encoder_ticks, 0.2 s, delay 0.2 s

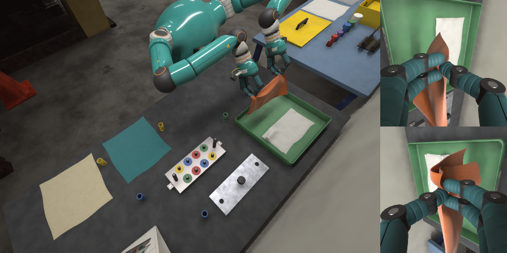R joints 116 61 -60 112 69 -94 -106, 581 -110 207, 60 1 -80, -80 -1 -60, 0, tips 0 -3 141, 12 8 145, -12 7 145. L joints 143 60 -95 111 -101 75 86, 577 81 205, 61 2 -79, 79 1 61, 0, tips 0 3 142, 12 -7 144, -12 -8 145. Torso joints 379. Base. Camera 802 -612 777, -42 30 -86, 64 76 -5
3369,2739,1368,3327,2832,978,847,0,0,-3,141,12,8,145,-12,7,145,3679,2728,969,3313,902,2904,3024,0,0,3,142,12,-7,144,-12,-8,145,379,0,0,2048

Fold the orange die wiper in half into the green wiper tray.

3370,2733,1364,3324,2820,981,848,0,0,15,130,12,-10,135,-12,-10,136,3675,2730,968,3308,898,2901,3018,1,0,-17,129,12,10,136,-12,11,136,379,0,0,2048
